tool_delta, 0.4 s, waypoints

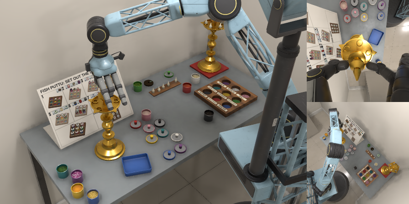R -197 938 1233, 1 100 -1, 51 -1 -86, 44, tips 0 -35 158, 30 122 159, 0 32 160, -30 121 160. Base. Camera 1284, 0 63 78, 100 0 0

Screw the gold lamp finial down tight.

R500500500500500501495t500505500i500503497m500497500r500504496 B500500500
